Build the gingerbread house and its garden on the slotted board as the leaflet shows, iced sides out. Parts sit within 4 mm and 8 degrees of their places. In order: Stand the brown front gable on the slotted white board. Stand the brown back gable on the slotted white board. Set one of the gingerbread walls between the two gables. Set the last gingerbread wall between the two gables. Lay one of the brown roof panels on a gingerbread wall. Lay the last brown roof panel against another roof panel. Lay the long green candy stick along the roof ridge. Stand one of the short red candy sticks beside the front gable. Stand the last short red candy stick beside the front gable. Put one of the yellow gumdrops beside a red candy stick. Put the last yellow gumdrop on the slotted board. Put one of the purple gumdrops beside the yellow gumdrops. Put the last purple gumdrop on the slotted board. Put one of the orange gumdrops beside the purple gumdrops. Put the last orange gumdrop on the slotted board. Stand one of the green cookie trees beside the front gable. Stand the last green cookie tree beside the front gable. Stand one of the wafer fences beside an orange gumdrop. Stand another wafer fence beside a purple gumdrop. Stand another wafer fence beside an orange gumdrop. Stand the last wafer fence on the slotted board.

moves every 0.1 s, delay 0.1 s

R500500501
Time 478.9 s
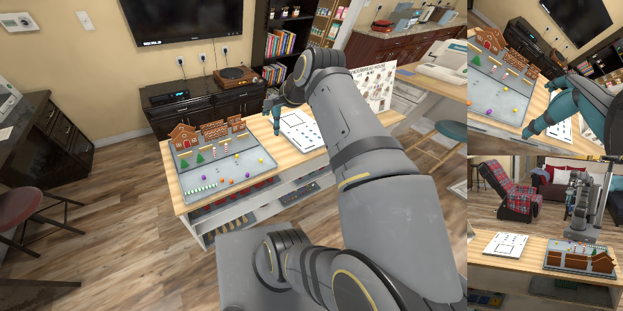C550 R530575347500600500483500599081t513490603i520589604m505589605e539550246

hold
Ri501500500
Rm501500500
Ri502500500m502500500
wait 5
R501498501
R501492501e500492500
R501483501e500483500
R500474501e500475500
R500467501e500471501
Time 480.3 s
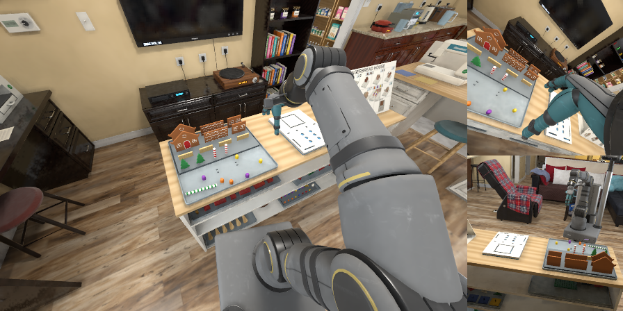C550 R530574347500600500483500599081t513490603i520589604m505589605e539549246

R500466501e500470501
R501467501e500470501
R501469501e500471501
R501472501e500472500
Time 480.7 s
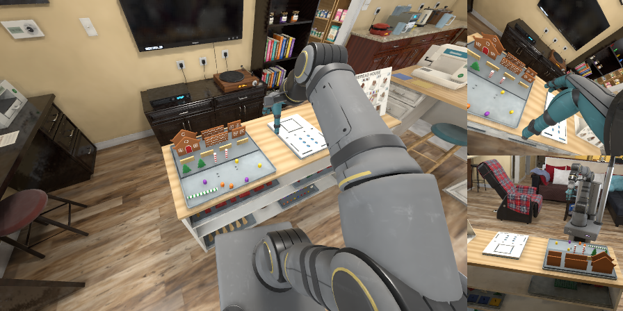C549 R529572348500600500482500598081t513490603i520589604m505589605e539548248

R500472501e500472500
R500473501e500472500
R500475501e500472499
R500481501e500475498
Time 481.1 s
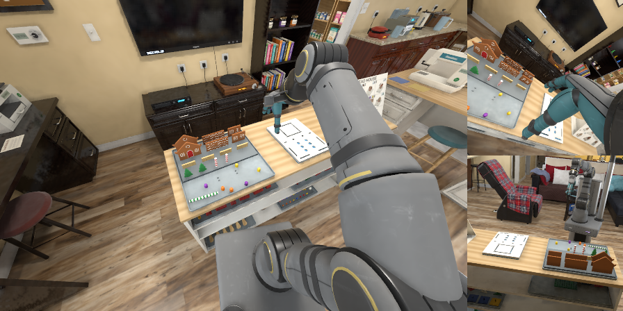C549 R528572349500600500482500598081t513490603i520589604m505589605e538549250

hold
hold
hold
R501499501
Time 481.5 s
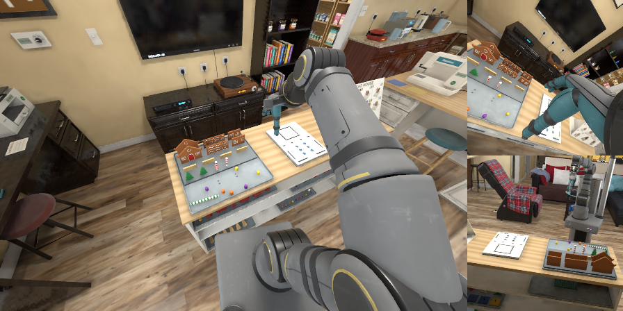C549 R530574348500600500484500599081t513490603i520589604m505589605e538549248

hold
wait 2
B503495506
B510485518
B518472533
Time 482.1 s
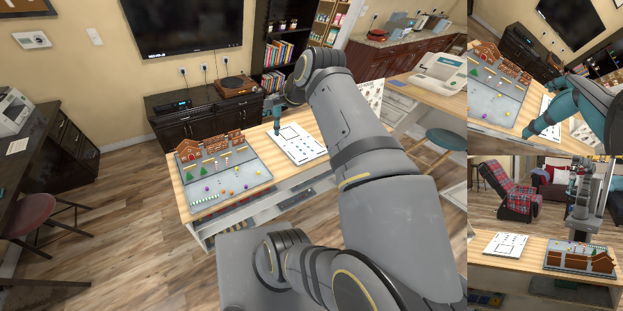C549 R530574348500600500483500599081t513490603i520589604m505589605e539549248

B525462545
B530456553
B532454556
B530457553
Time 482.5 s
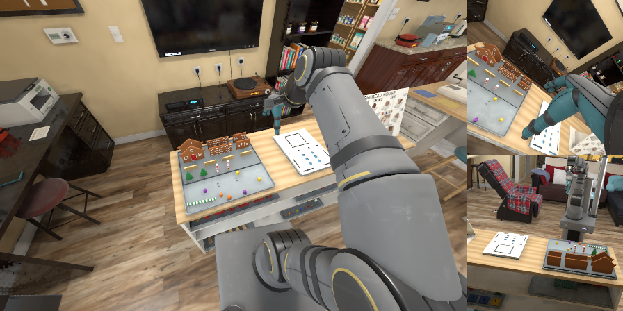C549 R529575349500600500480500598081t513490603i520589604m505589605e540550250

B525463545
B518473532
B509486516
hold
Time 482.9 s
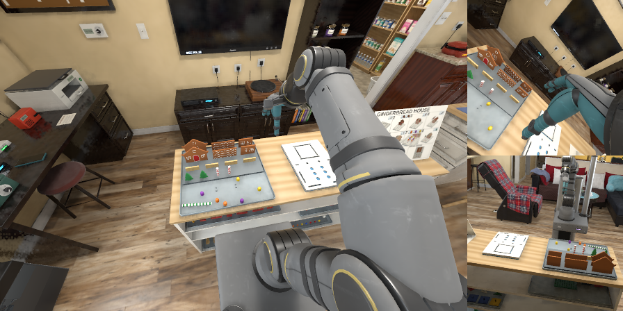C549 R530573351500600500481500598081t513490603i520589604m505589605e540548251

hold
hold
hold
hold
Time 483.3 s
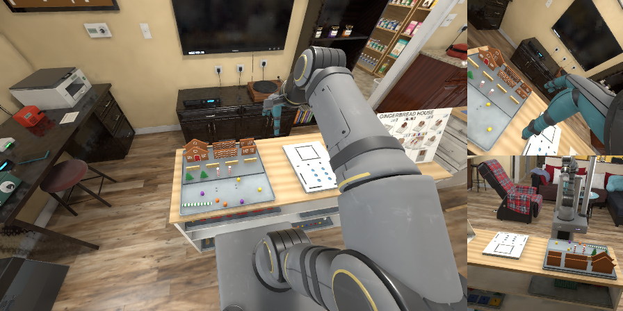C549 R529573350500600500483500598081t513490603i520589604m505589605e539548250

hold
R493506507t500501500i500497501m500499500
R483513514t500506501i500491501m500493500
R469524524t500511501i500486501m500488500
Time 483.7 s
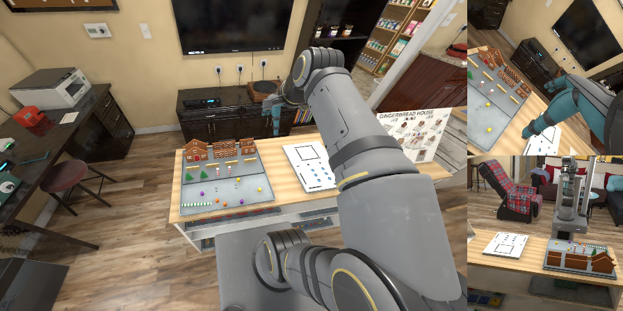C550 R529576349500600500483500599081t513491604i520587605m505589605e539551248

R456534531t500515501i500488500m500488500
R445544535501500500500t500513500i500490500m500488500
R437550537t500511500i500489500m500488500
R434554536t500512500i500489500m500488500
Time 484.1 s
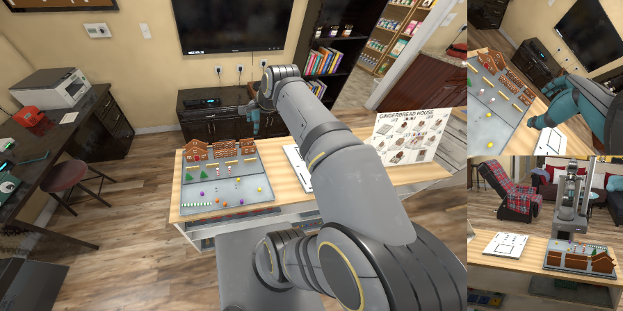C550 R515587358500600500483500599053t513506605i520571606m505573605e537549255

R432556536502500501500t500507500i500494500
R432557534t500509499i500497499m500496499
R431558533t500500499i500497500m500498500
R431558532502499502500t500501500i500499500
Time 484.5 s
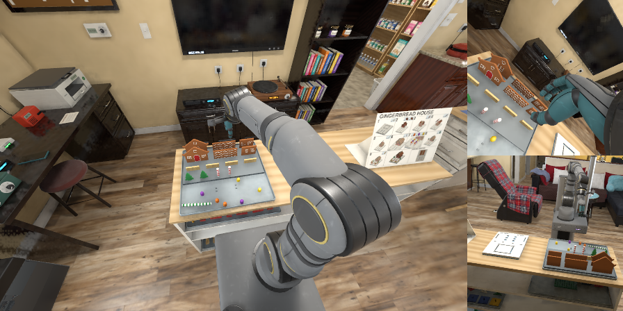C549 R494602371501600501483499599034t513517604i520562605m505563605e533545272

R430558532t501512498i499493499m500493499
R430559533t500501501i500499500m500498500
R431559533502500501500t500505499i500497499m500497499
R436556532t499496501i501502501m500501501
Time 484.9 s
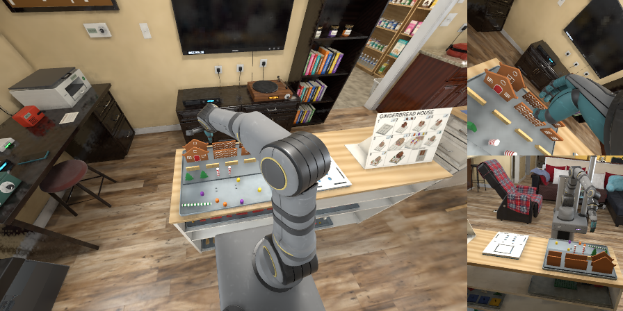C549 R469623383500600502483498598026t513521604i520559605m505560605e522553297

R442550528
R454539523502500501500
R466529517t500499500
R480517510
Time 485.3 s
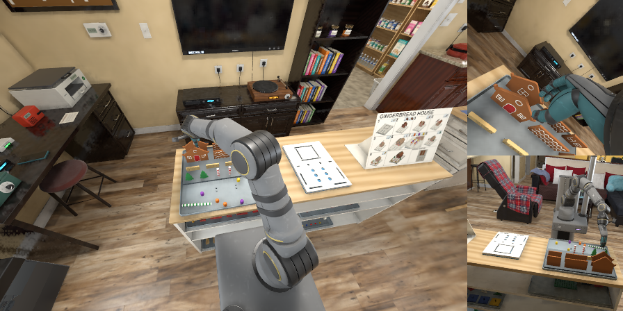C549 R453636386499600502484498599029t513519605i520560606m505560606e511563303

hold
R497503502
R500501501501500500500
hold
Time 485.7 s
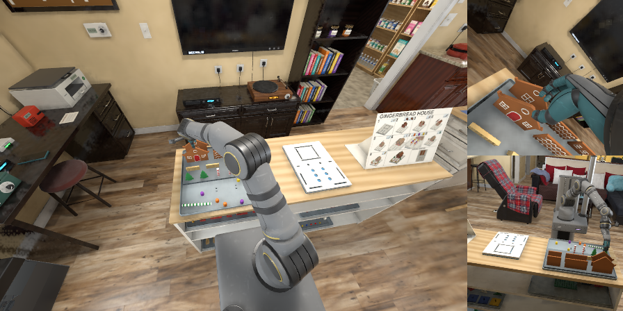C549 R450640388499600503484496599029t513519604i520560606m505560606e507567306

hold
R500506501
R500514500
R500521500
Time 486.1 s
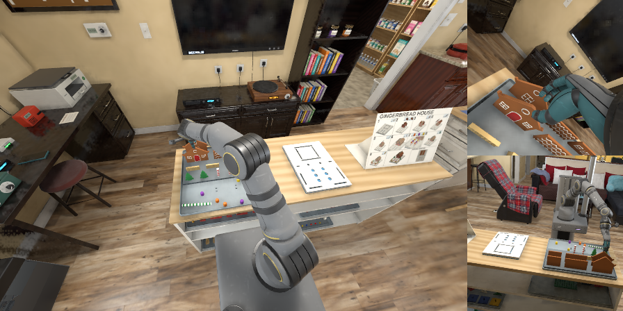C549 R449641388499600504484496599029t513519604i520560606m505560606e507568306

R500523500t500503500i500495499m500496499
R501522500500501500500t500505500i500493499m500494499
R501519500i500494500m500495500
R501513500t500504500i500495500m500496500
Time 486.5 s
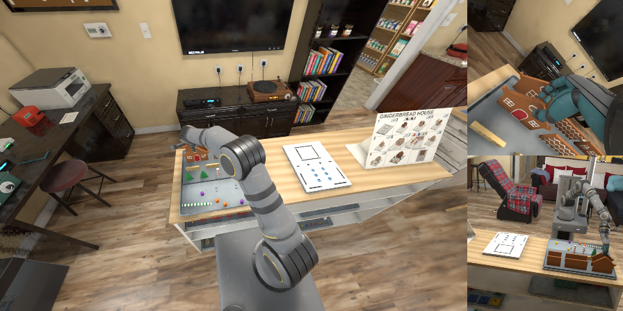C549 R449648388499600504484496599021t513522604i520555605m505556605e505570307

Rt500504500i500495500m500496500
Rt500504500i500494500m500495500
Rt500504500i500495500m500495500
Rt500504500i500494500m500495500
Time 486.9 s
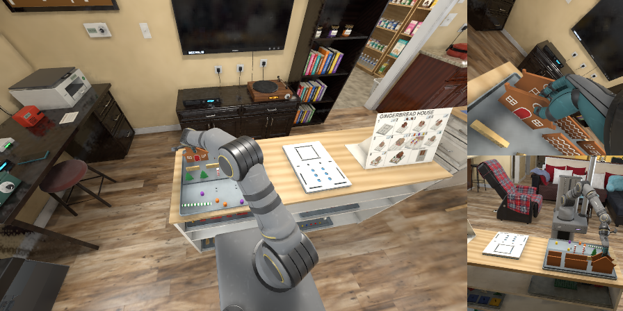C549 R449650388499600504485496599011t513527604i520549606m505551605e504571307

Rt500504500i500494500m500495500
R501497500t500505500m500495500
R501494500t500499500i499499499m500495500
R501490500t500505498i498496498m500499499
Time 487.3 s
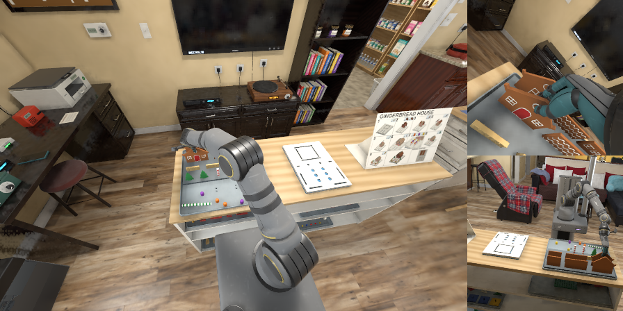C549 R449650388499600504485496599004t513528605i521545606m505546606e504571307

R501486500t501511497i498494498m500498498
R501482500t501516495i498493498m500496497
R501480500i498492497
R501484500t501515495i498491497m499494497
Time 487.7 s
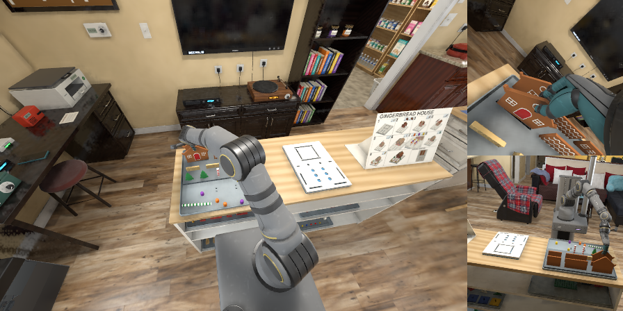C549 R449646388499600504485496599003t512530605i520544606m506546605e504570307

Rt502515495m499493497
hold
hold
hold
